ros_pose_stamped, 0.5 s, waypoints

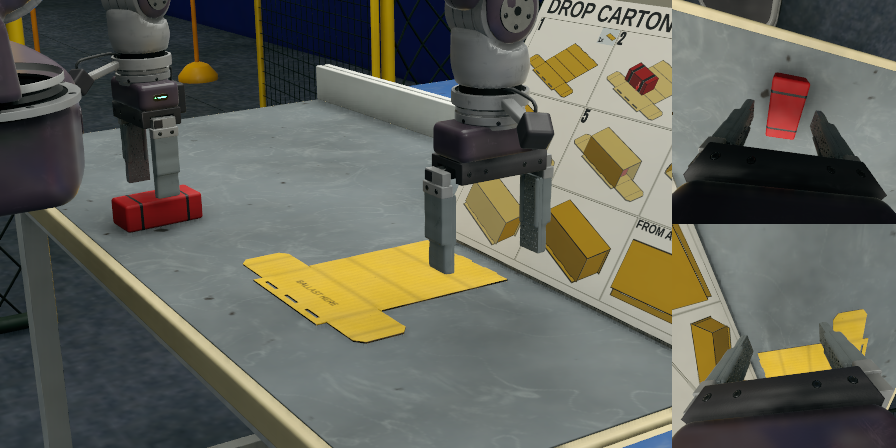R 508 -150 66, 0 1 -100, -100 -1 0, 94. L 333 303 55, 0 -1 -100, -7 100 -1, 80. Base. Camera -74 -965 416, 44 84 -31, 88 -47 -3
right_pose: {position: {x: 0.5080, y: -0.1499, z: 0.0659}, orientation: {x: -0.712, y: 0.702, z: 0.002, w: 0.001}}
right_gripper: {position: 0.0940}
left_pose: {position: {x: 0.3334, y: 0.3033, z: 0.0553}, orientation: {x: 0.033, y: -0.999, z: 0.005, w: 0.002}}
left_gripper: {position: 0.0799}
base: {forward: 0.0000, left: 0.0000, turn_left: 0.000}

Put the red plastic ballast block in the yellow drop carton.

right_pose: {position: {x: 0.5080, y: -0.1500, z: 0.0658}, orientation: {x: -0.712, y: 0.702, z: 0.003, w: 0.003}}
left_pose: {position: {x: 0.3377, y: 0.3054, z: 0.0422}, orientation: {x: 0.034, y: -0.999, z: 0.007, w: 0.002}}
left_gripper: {position: 0.0768}
base: {forward: 0.0000, left: 0.0001, turn_left: 0.001}
